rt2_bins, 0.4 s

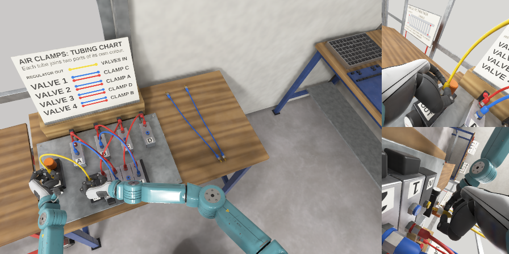R 718 136 103, 91 7 -41, -8 100 0, 1, tips 18 35 106, 20 57 107, 7 45 62. L 824 250 100, 70 -59 -41, -65 -76 0, 2, tips 18 -34 106, 19 -57 108, 6 -45 63. Base. Camera 292 77 1125, 36 -36 -86, -53 -84 12

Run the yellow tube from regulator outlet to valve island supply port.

0 128 129 120 143 118 128 255 128 128 128 127 128 127 128 128 128 127 131 118 138 120 128 254 128 128 128 128 128 128 128 128 128 128 128 128
